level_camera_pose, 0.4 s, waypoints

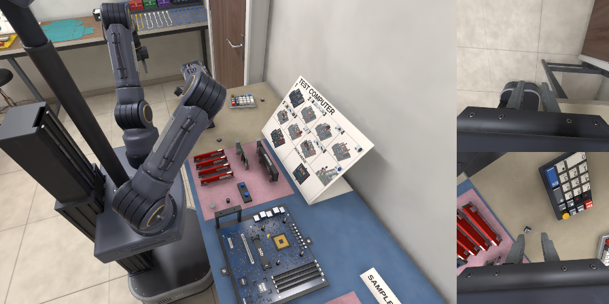R -106 652 788, 15 99 0, 5 -1 100, 29. L -482 637 1177, 0 100 0, 96 0 29, 29. Base. Camera 770, -2 74 67, 100 2 0
R474663447515599500505499600029 L379659544500600500596500529029 B500500500

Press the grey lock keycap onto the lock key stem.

R491663422510599495546500589029
